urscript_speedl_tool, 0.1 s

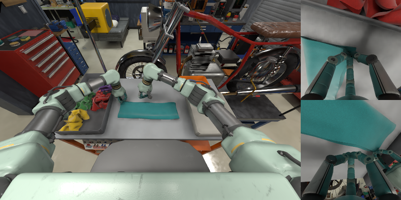R -60 557 463, -26 96 5, -95 -26 17, 0, tips 0 -5 146, 5 3 147, -5 3 147. L -220 620 473, 1 100 0, -71 1 71, 0, tips 0 9 147, 3 -4 146, -5 -6 146. Base. Head 0 52. Camera 1532, 0 79 61, 100 0 0

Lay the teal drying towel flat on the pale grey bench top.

speedl(in_tool([0.000, 0.000, 0.000, 0.00, 0.00, 0.00]), a=5) # right
rq_move(171) # right
set_thumb([0.000, 0.000, 0.000]) # right
set_index([0.000, 0.000, 0.000]) # right
set_middle([0.000, 0.000, 0.000]) # right
speedl(in_tool([0.000, 0.000, 0.000, 0.00, 0.00, 0.00]), a=5) # left
rq_move(235) # left
set_thumb([0.000, 0.000, 0.000]) # left
set_index([0.000, 0.000, 0.000]) # left
set_middle([0.000, 0.000, 0.000]) # left
set_base([0.000, 0.000, 0.00])
set_head([0.00, 0.00])
